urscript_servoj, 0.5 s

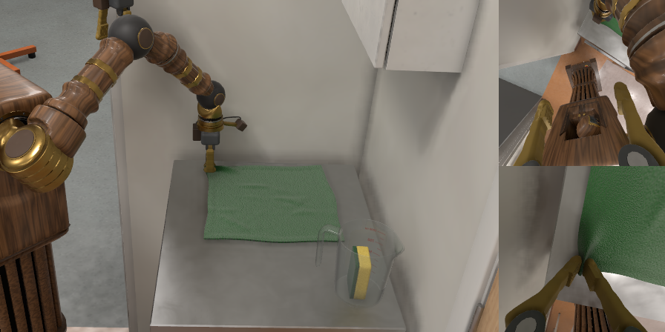R joints 124 -13 -5 82 17 -43 38, 542 -180 17, 0 0 -100, -68 -73 0, 4. L joints 154 -4 61 73 -22 -90 59, 359 -58 373, 0 1 -100, 0 -100 -1, 100. Torso joints 369. Camera -412 -1168 895, 63 56 -54, 69 -72 5
servoj([2.1700, -0.2284, -0.0955, 1.4265, 0.3016, -0.7435, 0.6653]) # right
rq_move(245) # right
servoj([2.6907, -0.0705, 1.0673, 1.2771, -0.3771, -1.5726, 1.0292]) # left
rq_move(0) # left
set_torso([0.369])

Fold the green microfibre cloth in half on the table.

servoj([2.2953, -0.2025, -0.0937, 1.5168, 0.2916, -0.7842, 0.6339]) # right
rq_move(255) # right
